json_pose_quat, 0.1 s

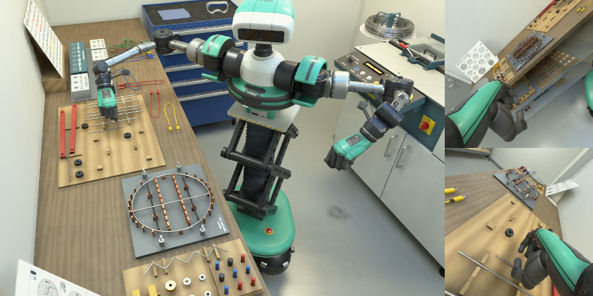R 376 -531 62, 1 0 -100, 65 76 1, 4, tips 18 33 107, 18 61 108, 6 43 74, -10 40 66, -21 38 59. L 371 420 195, 1 0 -100, -68 73 -1, 5, tips 18 -32 106, 18 -61 108, 6 -44 74, -10 -41 66, -22 -39 59. Base. Camera 1314 505 965, -69 -37 -63, -48 88 1
{"right": {"position": [0.376, -0.531, 0.062], "rotation": [0.003, 0.347, 0.938, 0.003], "gripper": 0.004, "thumb": [0.018, 0.033, 0.107], "index": [0.018, 0.061, 0.108], "middle": [0.006, 0.043, 0.074], "ring": [-0.010, 0.040, 0.066], "little": [-0.021, 0.038, 0.059]}, "left": {"position": [0.371, 0.420, 0.195], "rotation": [0.004, -0.365, 0.931, -0.004], "gripper": 0.005, "thumb": [0.018, -0.032, 0.106], "index": [0.018, -0.061, 0.108], "middle": [0.006, -0.044, 0.074], "ring": [-0.010, -0.041, 0.066], "little": [-0.022, -0.039, 0.059]}, "base": [0.000, 0.000, 0.000]}

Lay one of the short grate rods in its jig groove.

{"right": {"position": [0.375, -0.534, 0.059], "rotation": [0.003, 0.347, 0.938, 0.002]}, "left": {"gripper": 0.006, "middle": [0.006, -0.043, 0.074], "ring": [-0.010, -0.040, 0.065], "little": [-0.021, -0.040, 0.058]}}
